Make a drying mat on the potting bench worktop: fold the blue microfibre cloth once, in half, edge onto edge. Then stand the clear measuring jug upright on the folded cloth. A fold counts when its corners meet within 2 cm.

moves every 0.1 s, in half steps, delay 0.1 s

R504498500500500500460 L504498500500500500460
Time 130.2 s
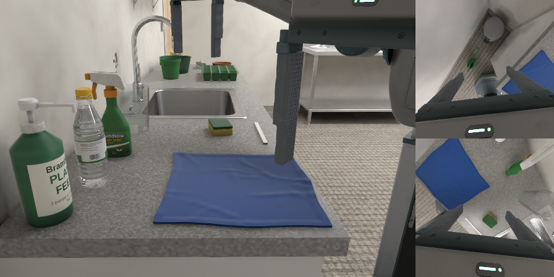C521 R492523462500600500429500570128e526473539 L534538321500600500428500570128e616492307

R503504495500504500460 L505502512499504502460
R501512485500512500460 L510508530497512505460e510490494
R497524474500520500460 L513516554496520507460e516492490
R496536462500522500462 L520522577497522510462e514494489
R493546452499524502500 L523530597497524510500e509510491
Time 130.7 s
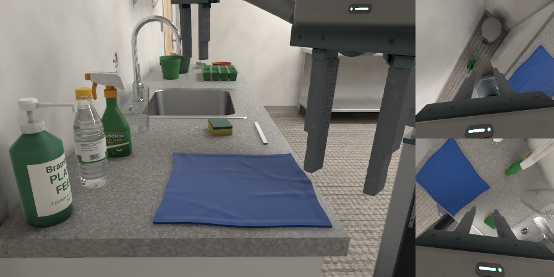C521 R492527459501600500435500576045e525471536 L536541328496600498435499576045e618490306

R491556442499524502500 L526534614496524512500
R489562432499526502500 L528540623496526512500
R488568429500526500500 L530540627497526510500
R488570427497528501500 L530540627497528510500
R489570425497528501500 L530540627497528510500
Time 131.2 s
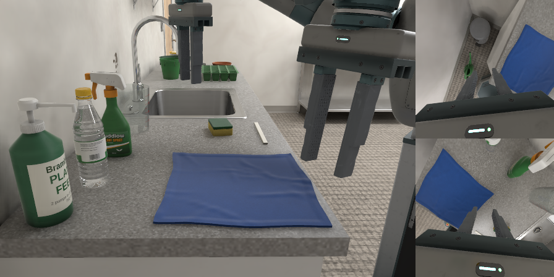C521 R489541445500600501451499587045e520463523 L541549354488599496451497587045e617494306

R490570426497528501500 L530538627496528512500
R489568425497528501500 L529538629496528512500
R488570427497528501500 L529538629496528512500
R488572427497528501500 L529540629496528512500
R489574432497528501500 L529540629496528512500
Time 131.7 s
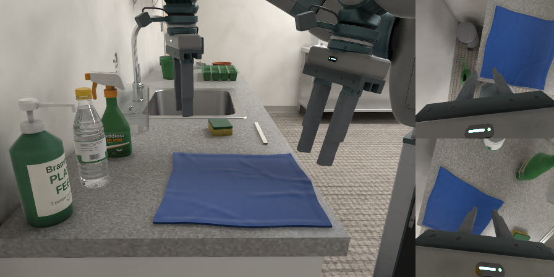C521 R486556429501600501470499595045e512459504 L546558381478598496470497595045e608497314

R491572437497528501500 L528542626497528510500
R491570446497526501500 L528544622497528510500
R494566454496526503500 L526550614497526510500
R496562464498524504500 L523556597497524510500
R497556474499524502500 L518560576497524510500
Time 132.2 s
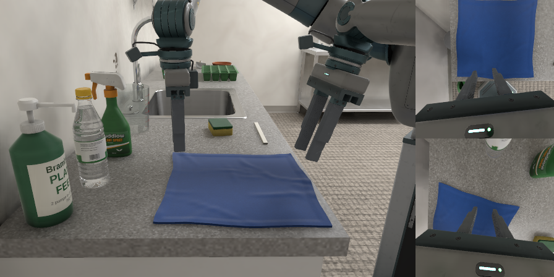C521 R484572418500600501489500599045e507461488 L551569406471596498489499599045e597502327

R499548484499520502500 L512558551497522510500
R501542489497516501500 L510554530498518508500
R503528495497510501500 L505540516
R504514497
R503502499500502500500
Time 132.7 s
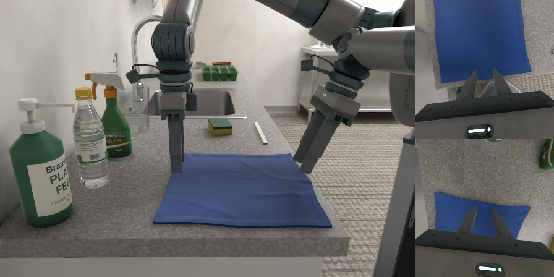C521 R483580416500600500500500600045e505464483 L552579413466594500500500600045e594509331

hold
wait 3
R504498502
R504496500 L504498500
R506496501 L504496500
hold
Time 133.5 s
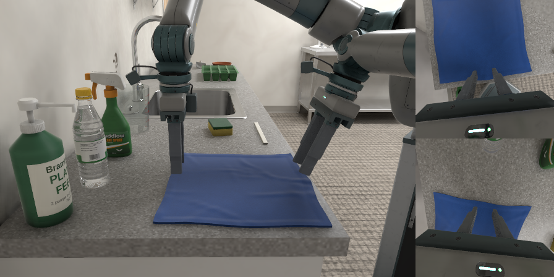C521 R483580416500600500501500600045e505464483 L552579413466594500501500600045e594509331

R504496500
L504498500
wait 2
R500516500 L501516498
R499532502 L498534499500502500500
R499540502 L498542499
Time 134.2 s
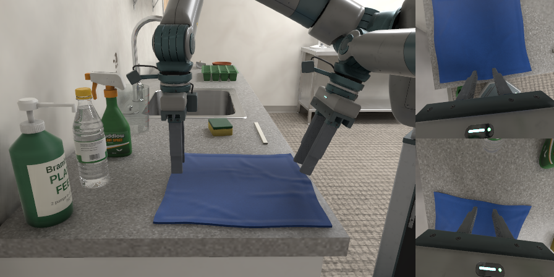C521 R483581416500600500501500600045e504465482 L552581413466594500501500600045e594510331

R499536502 L500536500
R502524501499502502500 L503526499
R503514499 L504514502
hold
R504502500500500500500
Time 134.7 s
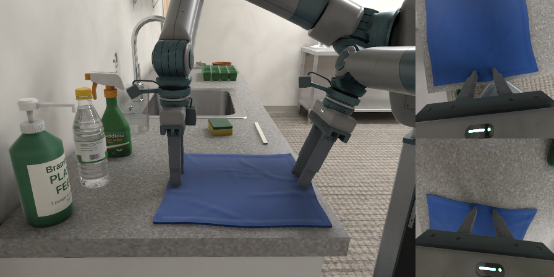C521 R483588416500600500501500600045e503467480 L552587413466594500501500600045e594514331

L503502499
R502500501
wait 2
R502502501
R502504501500500500490 L503502499500500500490
R502504501500500500490 L503502499500500500490
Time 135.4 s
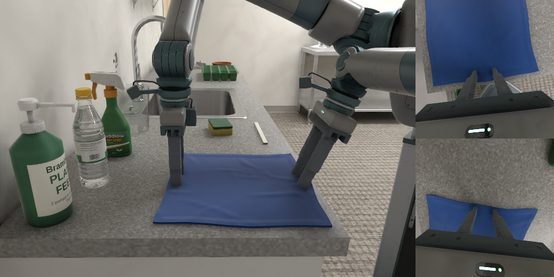C521 R483588416500600500501500600042e503467480 L552587413466594500501500600044e594514331

R504502502500500500490 L503502499500500500490
R504502502500500500490 L503502499500500500490
R504502502500500500490 L502502501500500500490
R504502502500500500490 L502502501500500500490
R504502502500500500490 L503502499500500500493
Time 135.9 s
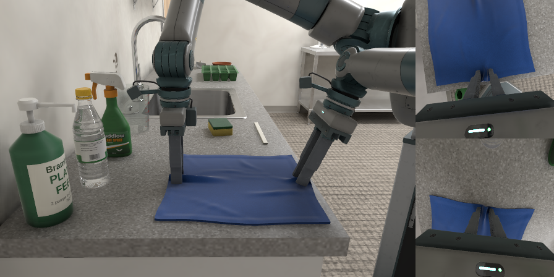C521 R483588416500600500501500600015e503467480 L552587413466594501501500600015e594514331

R502502501500500500492 L503502499500500500493
R502502501500500500492 L503502499500500500493
R502502501500500500495
hold
hold
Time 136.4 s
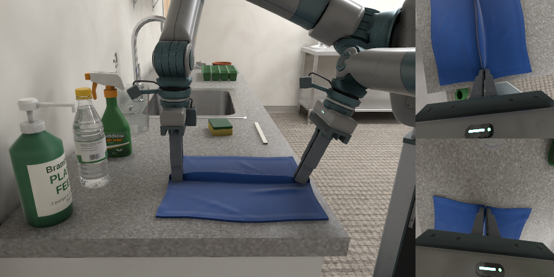C521 R483588416500600500501500600008e503467480 L552587413465594501502500600005e594514331

hold
L503502499500500500490
hold
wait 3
R501486503 L501486503
R500468509 L500466509
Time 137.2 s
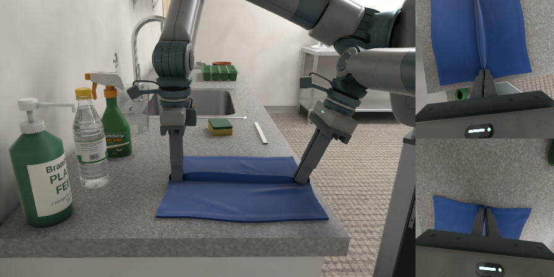C521 R483587416500600500501500600007e503467480 L552587413465594501502500600004e594514331

R496440516 L496440516
R494418526 L492418525
R489400535 L489402535
R485394544 L485394544
R480396548 L482396549
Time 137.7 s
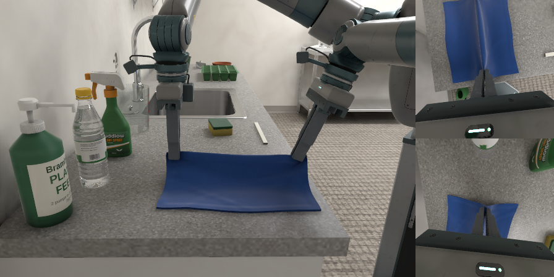C521 R480571421500600499501501600007e507461491 L549570419466594501502500600004e591503336

R480400548 L482402549
R485412544 L485414544
R487422538 L487424536e489462539
R489438530 L489438530e491476531
R493452523 L493452523e494480526
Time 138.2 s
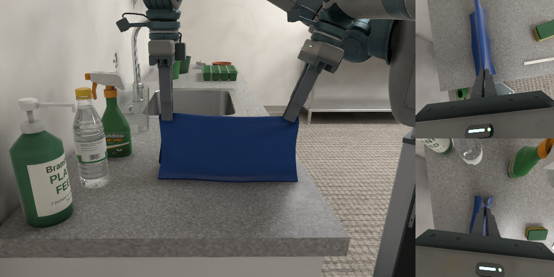C521 R476553430500600499501501600007e513458503 L545552428466594501502500600004e589492345

R497470514 L497470514e495488518
hold
L501494503
hold
hold
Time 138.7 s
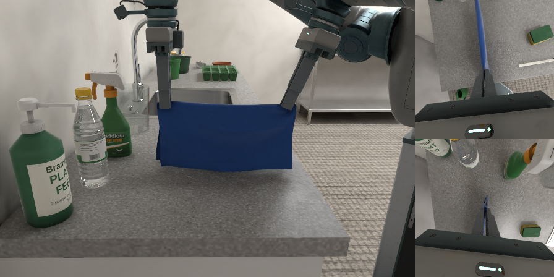C521 R476550432500600500501500600007e514457505 L544549430466594501502500600004e588490347

hold
L504498500
R503498495 L504500496
R502504479 L504504479
R502512461 L503514459
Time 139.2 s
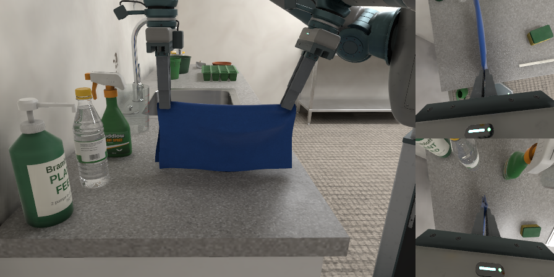C521 R475550431500600500501500600007e514457503 L544549429465594501502500600004e589490347

R502526438 L502526438
R502536425 L502538425
R503548419 L503548419
R502556420 L502556420
R504564426 L504564426
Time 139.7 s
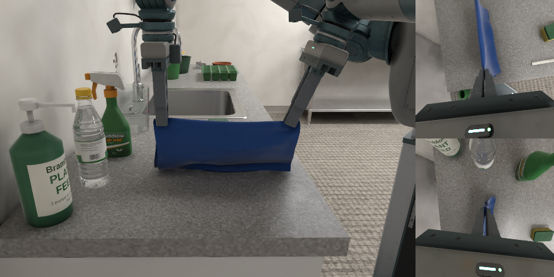C521 R475558416500600501501499600007e509457487 L544558414465594501502500600004e594497333

R503568428 L503568428
R502570429 L503570428
R502570429 L503570428
R502568429 L502570429
R503566432 L503568432
